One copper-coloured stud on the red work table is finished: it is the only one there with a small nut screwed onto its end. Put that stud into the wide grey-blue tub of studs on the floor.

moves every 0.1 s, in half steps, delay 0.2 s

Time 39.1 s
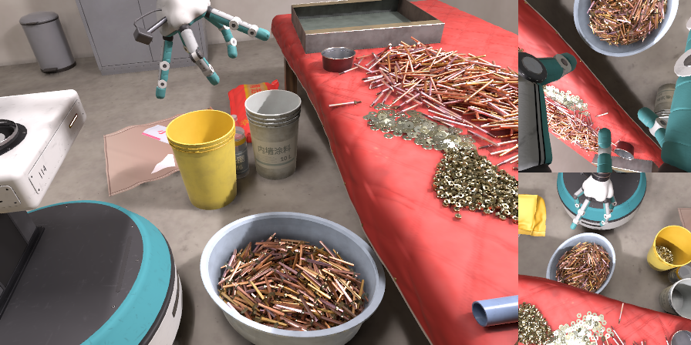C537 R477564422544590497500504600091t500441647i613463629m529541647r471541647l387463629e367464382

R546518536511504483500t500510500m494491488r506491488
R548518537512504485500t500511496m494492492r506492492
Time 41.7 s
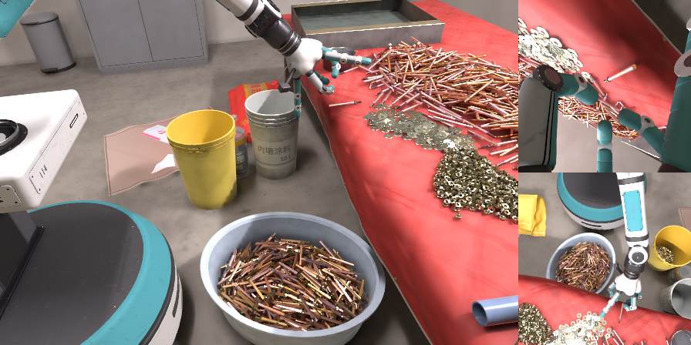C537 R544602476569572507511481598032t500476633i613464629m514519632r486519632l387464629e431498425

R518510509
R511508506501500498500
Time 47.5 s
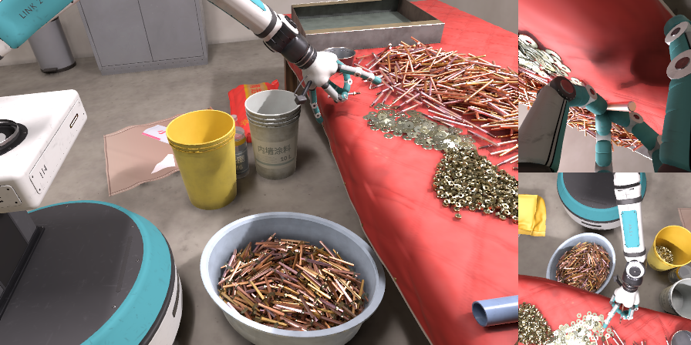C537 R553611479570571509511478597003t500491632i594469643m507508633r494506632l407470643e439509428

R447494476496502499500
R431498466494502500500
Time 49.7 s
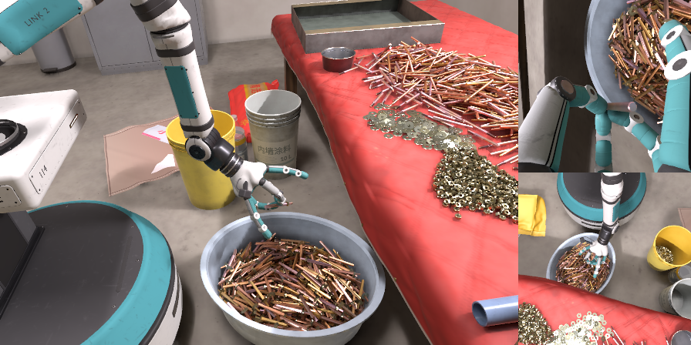C537 R504661422571569484454561565003t500491633i589471645m507509633r494505632l410471645e444515424

R503590452484486503500
R505592457489490502500
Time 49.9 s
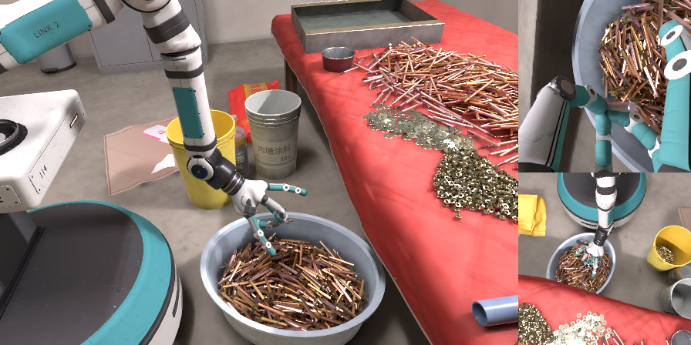C537 R505671417571569485448565556003t500491633i589471645m507509633r494505632l411471645e449524422

R507586464496494501500
R509576469498496499500
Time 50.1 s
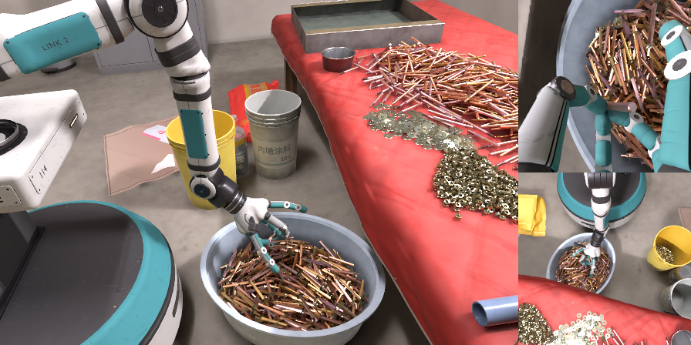C537 R505681411571569484445568549003t500491633i589471645m507509633r494505632l411471645e453534419

R508558479
R503542486
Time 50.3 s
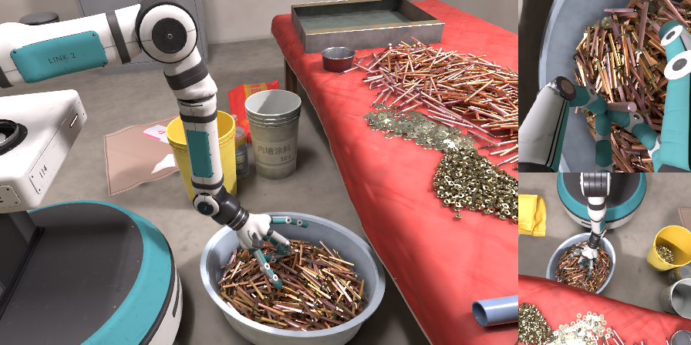C537 R506691408571569484444568547003t500491633i589471645m507509633r494505632l411471645e456544416

R503528491
R503520492t500503498m497497497r503499499
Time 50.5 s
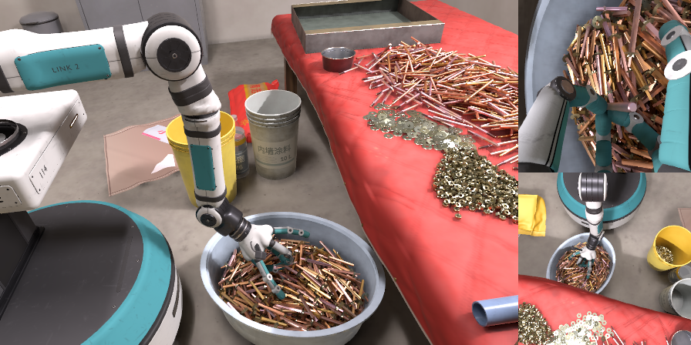C537 R507697406571569485444568546003t500491633i589471645m507509633r494505632l411471645e458551414

R501510496i502500499l498500499
Ri503499499l497499498
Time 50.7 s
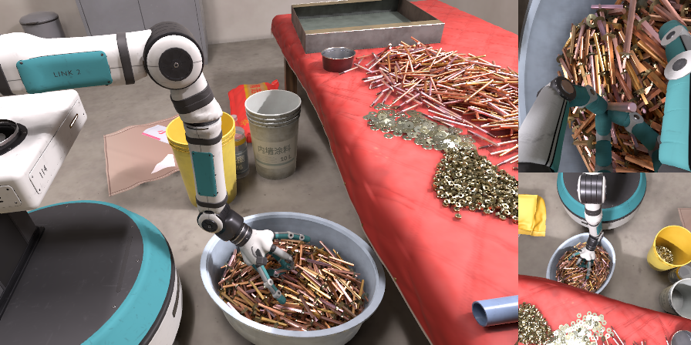C537 R508700405571569485444568547003t500491633i589471645m507509633r494505632l411471645e458555413

hold
Rt500503497i503499499l497499499
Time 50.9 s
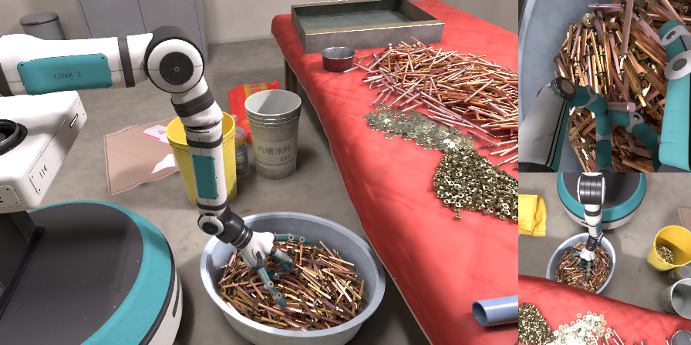C537 R507701404571569485444568547003t500491633i590471645m507509633r494505632l410471645e458556412

hold
hold
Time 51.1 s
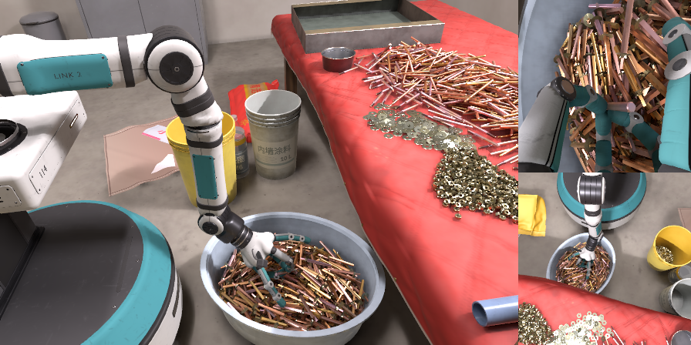C537 R507701404571569485444568547003t500491633i592470644m507509633r494505632l408470644e458556412

R502498501
Rl499500499
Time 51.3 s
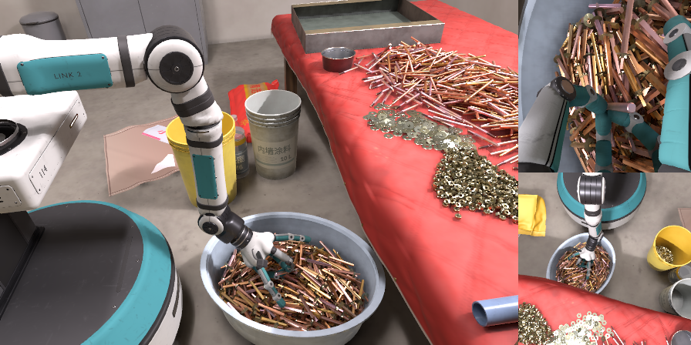C537 R507701404571569485444568547003t500491633i593469643m507509633r494505632l406469643e458556412

hold
hold
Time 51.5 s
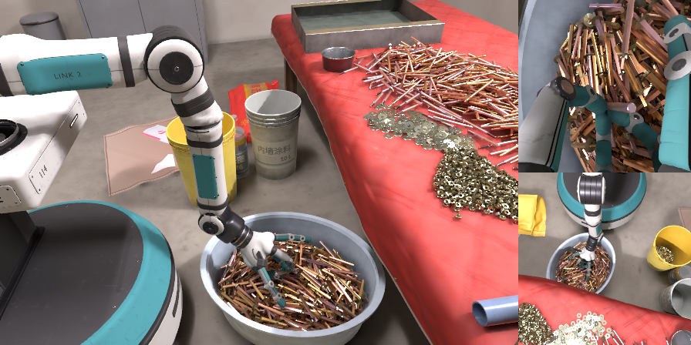C537 R508701404571569485444568547003t500491633i594469643m507509633r494505632l406469643e458556412

Rt500502499m499498499r501499500
Rt500500501m500499500r500499500l501500501
Rt500499500m500501500r500501500l501500501
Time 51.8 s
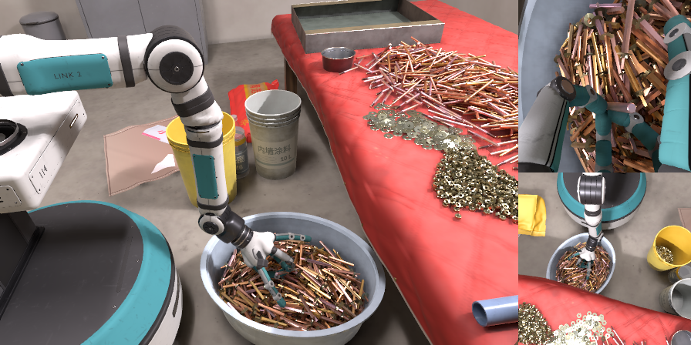C537 R508701404571569485444568547003t500491633i594469643m507509633r494505632l406469643e458556412

Rm500501500r500501500
Rt500498499m500502499r499502499
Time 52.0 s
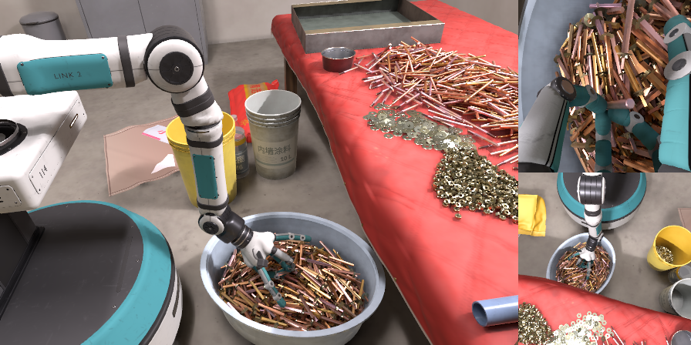C537 R508701404571569485444568547003t500490633i594469643m508509634r494505632l406469643e458556412

Rt500496500i508498495m502503499r498505500l492498495
Rt500493500i512496492m504506499r496508500l488496492
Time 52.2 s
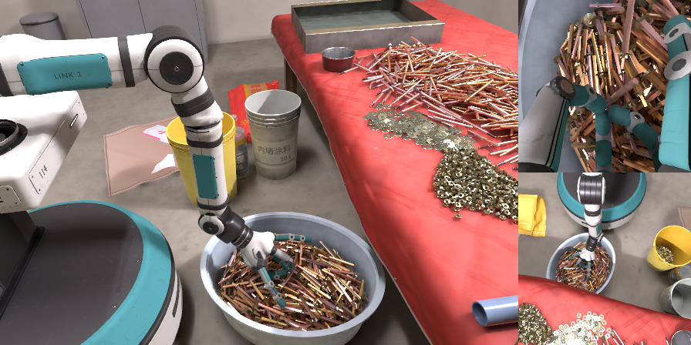C537 R508701404571569485444568547004t500490633i594469643m508509634r494506632l406469643e458556412

Rt500494500i513496491m503504500l485495489
Rt500496500i512496491m502504500r497505501
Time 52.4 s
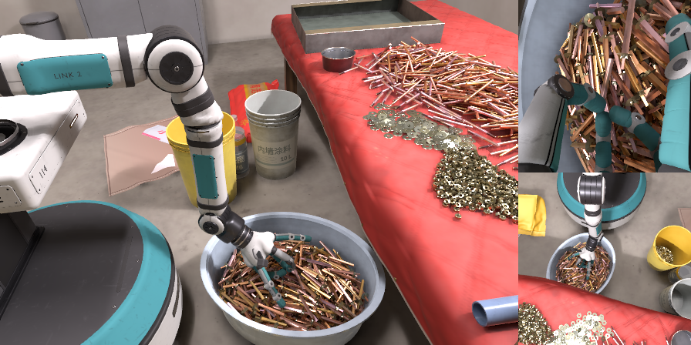C537 R508701404571569485444568547009t500487633i597468641m508511633r493508632l403468641e458556412

Ri508497493l492498493
R497490501t500497500i505498495m502504500r498503501l495499496
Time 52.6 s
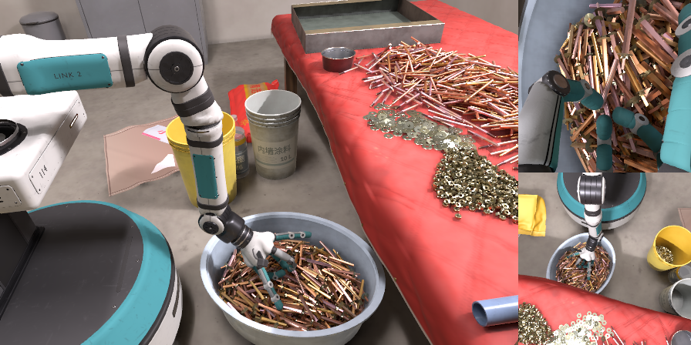C537 R508701404571569485444568547017t500483633i605466636m510514632r490513632l394465635e458556412

R493476502502500501500t500494500i503499497m504506500r497505500l497499497
R489456500t500491500m505507500r495507500
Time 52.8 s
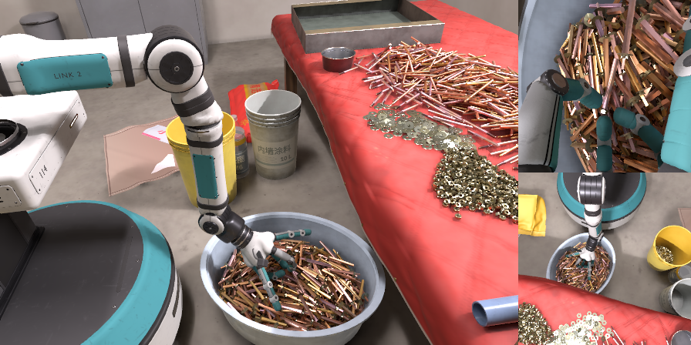C537 R508701404571569485444568547020t500482633i610464631m511515632r489514632l390464631e458556412

R485436501t500490500m506508500r494509500
R480420503t500489502m506508502r493510502
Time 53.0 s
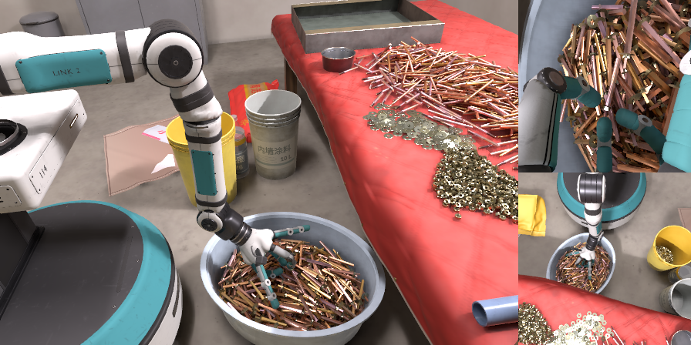C537 R507697405571569485444568547027t500478633i612463630m513518632r488517633l388464630e458554413

R475412506t500491503m506507505r494509505l498499498
R475414506
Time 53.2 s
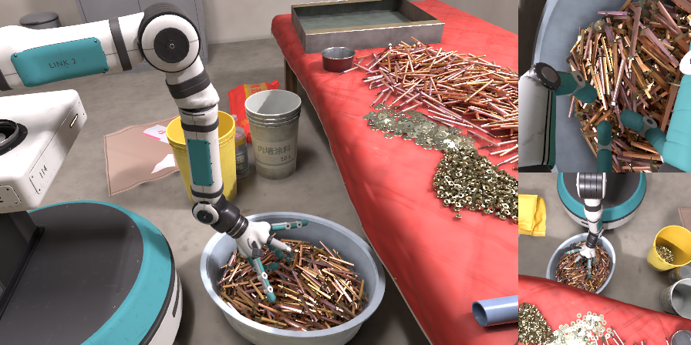C537 R505690405571569485444568547039t500472633i613463629m516523632r484522633l391465633e458547413

R477422504
R482438504l496499496
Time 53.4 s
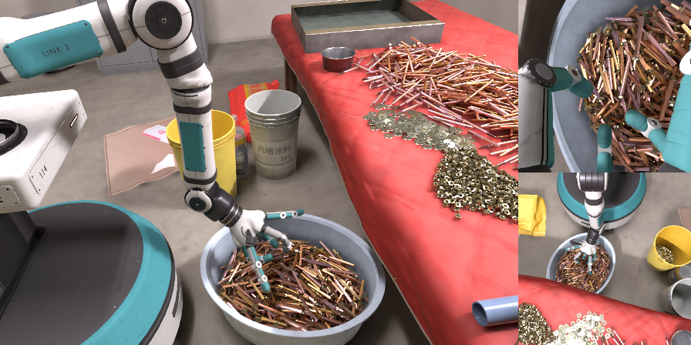C537 R502680406571569485443568547052t500466635i613463629m520527636r480527636l391465633e456537414

R486458503m500501500
R491476501
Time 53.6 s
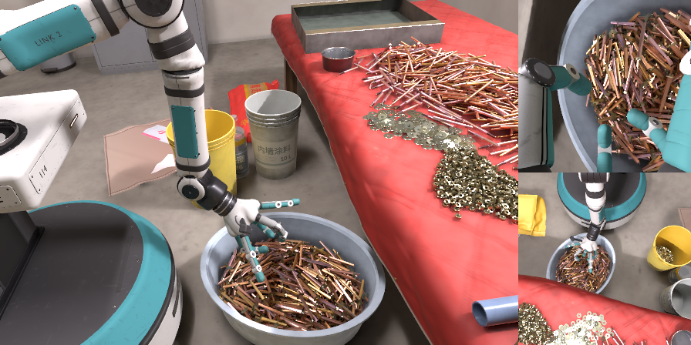C537 R499672406571569485444568547055t500465636i613463629m521528637r479529637l391464633e454528415

Rt500500501
Rt500499501
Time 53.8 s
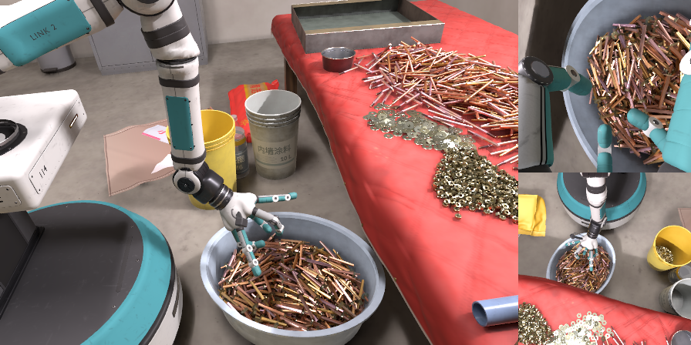C537 R498668407571569485443568547055t500465636i613463629m521529637r479529637l391464632e452523415

hold
hold
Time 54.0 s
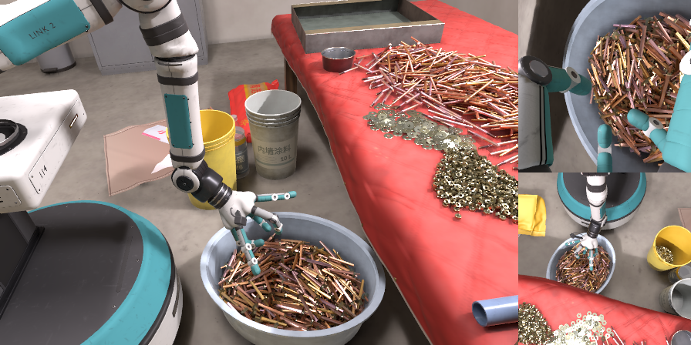C537 R498668406571569485444568547055t500465636i613463629m521529637r479529637l391465633e452522415

hold
hold
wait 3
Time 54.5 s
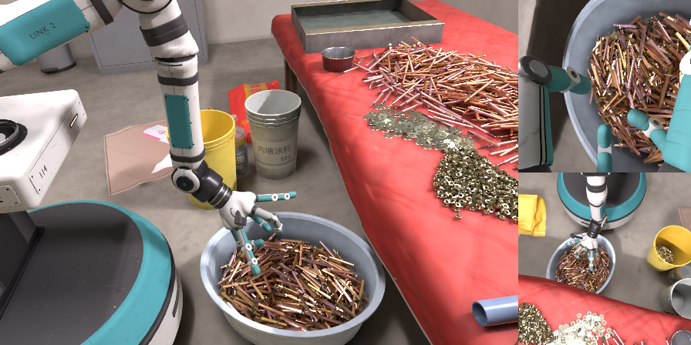C537 R498668406571569485444568547056t500464637i613463629m521529637r479529637l391465633e452522415

hold
hold
